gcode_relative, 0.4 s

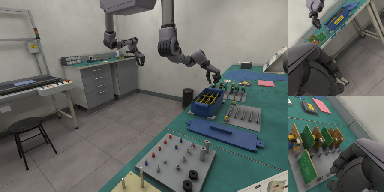R 397 -372 119, 4 -4 -100, 62 -79 6, 13, tips 15 33 124, 22 61 125, 5 61 125, -11 40 66, -27 38 59. L 408 324 196, 5 -9 -99, 10 99 -9, 8, tips 15 -35 124, 21 -58 125, 5 -58 125, -11 -40 66, -27 -38 59. Base. Camera -670 -659 427, 69 62 -36, 65 -76 -6

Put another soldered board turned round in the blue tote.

T1 G91 G1 X27.4 Y6.4 Z0.4 A0.3 B0.2 C-14.9 S12.8
T2 G91 G1 X0.0 Y0.0 Z0.0 A0.0 B0.0 C0.0 S8.0
